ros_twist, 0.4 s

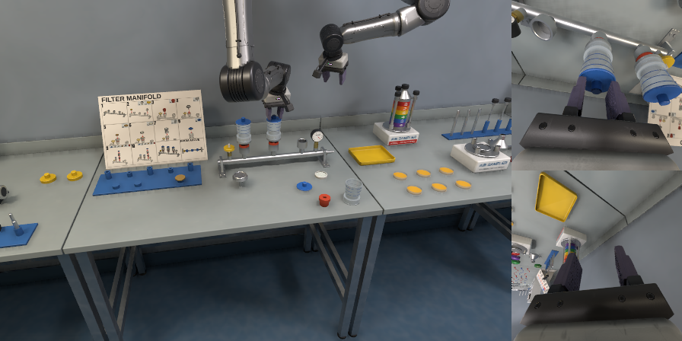R -10 -209 344, 9 -41 -91, 98 21 0, 53. L 99 13 231, 21 -12 -97, 51 86 0, 34. Base. Camera -734 921 732, 61 -59 -52, -70 -71 -1

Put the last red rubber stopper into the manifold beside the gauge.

right_twist: {linear: {x: 0.000, y: 0.000, z: 0.000}, angular: {x: 0.00, y: 0.00, z: 0.00}}
right_gripper: {position: 0.053}
left_twist: {linear: {x: -0.053, y: 0.038, z: 0.052}, angular: {x: 0.02, y: 0.05, z: 0.21}}
left_gripper: {position: 0.034}
cmd_vel: {linear: {x: 0.000, y: 0.000}, angular: {z: 0.000}}
